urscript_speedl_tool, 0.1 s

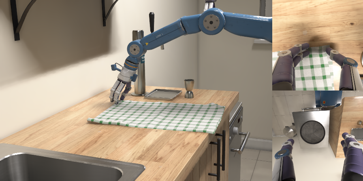R 376 115 1960, 0 100 0, -41 0 -91, 126, tips 0 -75 146, 12 74 147, -12 74 147. L -90 410 1569, -37 92 11, 47 8 88, 44, tips 0 31 145, 12 -30 146, -12 -30 146. Camera 1340, -1 23 97, 100 4 0

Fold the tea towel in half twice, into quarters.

speedl(in_tool([0.000, 0.000, 0.000, 0.00, 0.00, 0.00]), a=5) # right
rq_move(0) # right
set_thumb([0.000, 0.000, 0.000]) # right
set_index([0.000, 0.000, 0.000]) # right
set_middle([0.000, 0.000, 0.000]) # right
speedl(in_tool([-0.010, 0.001, 0.001, 0.00, 0.00, 0.00]), a=5) # left
rq_move(164) # left
set_thumb([0.000, 0.000, 0.000]) # left
set_index([0.000, 0.000, 0.000]) # left
set_middle([0.000, 0.000, 0.000]) # left
